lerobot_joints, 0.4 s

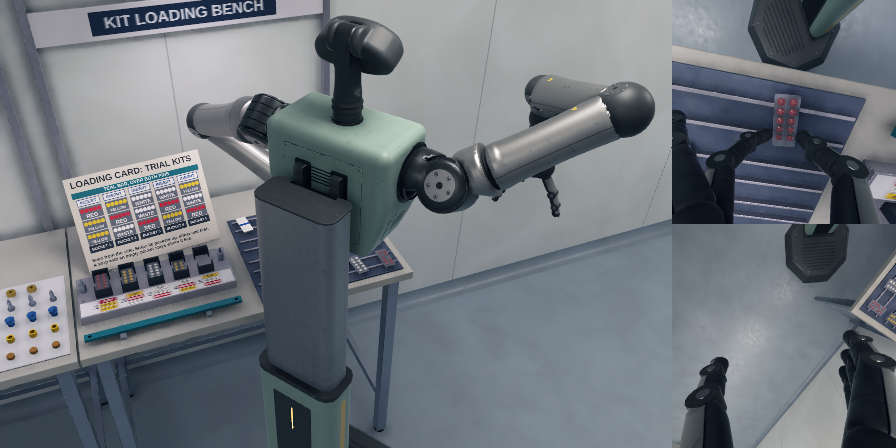R joints -27 128 32 129 -67 25 64, 411 -314 399, 0 0 -100, 0 100 0, 126, tips 0 -75 145, 23 74 147, 0 74 147, -23 74 147. L joints 38 68 -101 134 -49 -52 109, 175 260 53, 1 0 -100, -88 47 -1, 26, tips 0 23 145, 23 -102 129, 0 -21 146, -23 -102 129. Torso joints 943. Base. Camera -956 -644 1312, 67 44 -60, 56 -83 1
{"right_j1.pos": -27.3, "right_j2.pos": 128.3, "right_j3.pos": 32.2, "right_j4.pos": 129.0, "right_j5.pos": -66.6, "right_j6.pos": 24.7, "right_j7.pos": 63.8, "right_grip.pos": 100, "right_thumb_x.pos": 0.0, "right_thumb_y.pos": -75.3, "right_thumb_z.pos": 145.1, "right_index_x.pos": 23.0, "right_index_y.pos": 73.6, "right_index_z.pos": 146.7, "right_middle_x.pos": 0.0, "right_middle_y.pos": 73.6, "right_middle_z.pos": 146.7, "right_ring_x.pos": -23.0, "right_ring_y.pos": 73.6, "right_ring_z.pos": 146.7, "left_j1.pos": 38.4, "left_j2.pos": 67.6, "left_j3.pos": -101.4, "left_j4.pos": 133.6, "left_j5.pos": -48.8, "left_j6.pos": -52.4, "left_j7.pos": 109.1, "left_grip.pos": 20, "left_thumb_x.pos": 0.0, "left_thumb_y.pos": 22.6, "left_thumb_z.pos": 144.9, "left_index_x.pos": 23.0, "left_index_y.pos": -102.3, "left_index_z.pos": 129.1, "left_middle_x.pos": 0.0, "left_middle_y.pos": -20.8, "left_middle_z.pos": 146.4, "left_ring_x.pos": -23.0, "left_ring_y.pos": -102.2, "left_ring_z.pos": 129.4, "t1.pos": 943.1, "forward.pos": 0.0, "left.pos": 0.0, "turn_left.pos": 0.0}

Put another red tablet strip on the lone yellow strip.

{"right_j1.pos": -27.3, "right_j2.pos": 128.3, "right_j3.pos": 32.1, "right_j4.pos": 129.0, "right_j5.pos": -66.6, "right_j6.pos": 24.7, "right_j7.pos": 63.8, "right_grip.pos": 100, "right_thumb_x.pos": 0.0, "right_thumb_y.pos": -75.3, "right_thumb_z.pos": 145.1, "right_index_x.pos": 23.0, "right_index_y.pos": 73.6, "right_index_z.pos": 146.8, "right_middle_x.pos": 0.0, "right_middle_y.pos": 73.6, "right_middle_z.pos": 146.8, "right_ring_x.pos": -23.0, "right_ring_y.pos": 73.6, "right_ring_z.pos": 146.8, "left_j1.pos": 36.3, "left_j2.pos": 66.5, "left_j3.pos": -101.8, "left_j4.pos": 129.8, "left_j5.pos": -43.3, "left_j6.pos": -52.0, "left_j7.pos": 103.8, "left_grip.pos": 20, "left_thumb_x.pos": 0.0, "left_thumb_y.pos": 22.2, "left_thumb_z.pos": 144.8, "left_index_x.pos": 23.0, "left_index_y.pos": -102.5, "left_index_z.pos": 128.9, "left_middle_x.pos": 0.0, "left_middle_y.pos": -20.1, "left_middle_z.pos": 146.2, "left_ring_x.pos": -23.0, "left_ring_y.pos": -102.4, "left_ring_z.pos": 129.2, "t1.pos": 943.1, "forward.pos": 0.2, "left.pos": 0.0, "turn_left.pos": 0.0}
